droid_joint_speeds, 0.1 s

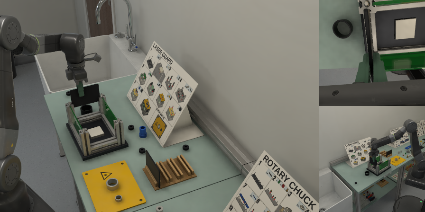R joints -29 31 80 0 69 50, 528 187 1049, 0 0 -100, -35 -94 0, 4. Torso joints 477. Base. Camera -224 -1004 1923, 59 58 -57, 69 -72 -1

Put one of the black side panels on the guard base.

[0.01, 0.11, 0.10, 0.00, -0.21, 0.00, 1.00, 0.000, 0.000, 0.000, 0.00]
